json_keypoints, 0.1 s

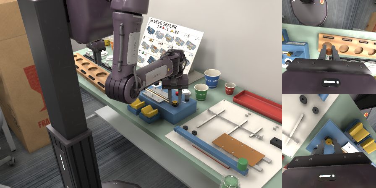R 329 -159 80, 0 -1 -100, -69 72 0, 29. L 249 296 157, 0 0 -100, 5 100 0, 17. Base. Camera -479 -870 779, 56 65 -52, 73 -68 -6
{"right": {"points": [329.4, -157.9, 200.0, 346.3, -176.1, 80.1, 312.6, -140.9, 79.9]}, "left": {"points": [249.1, 296.2, 277.5, 249.6, 314.0, 157.4, 247.6, 277.4, 157.5]}, "base": [0.0, 0.0, 0.000]}

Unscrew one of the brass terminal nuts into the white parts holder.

{"right": {"points": [329.3, -157.9, 200.1, 336.3, -165.7, 80.1, 322.5, -151.3, 80.0]}, "left": {"points": [249.1, 296.3, 277.5, 249.1, 305.8, 157.4, 248.1, 285.8, 157.5]}}
